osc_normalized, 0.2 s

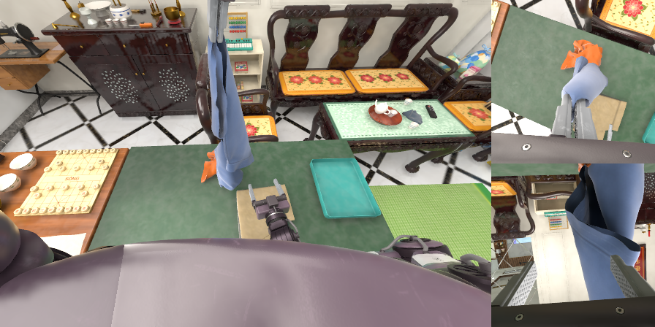R 391 -56 1037, 94 26 -21, -26 97 0, 90. L 529 77 1469, 20 24 -95, 36 -92 -16, 4. Base. Head 2 58. Camera 125 1 1612, 53 2 -85, 4 -100 0

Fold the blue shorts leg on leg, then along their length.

[0.011, 0.082, 0.035, 0.000, 0.044, -0.042, -0.64, 0.000, 0.000, 0.000, 0.000, 0.000, 0.000, 0.89, 0.000, 0.000, 0.000, 0.000, 0.000]
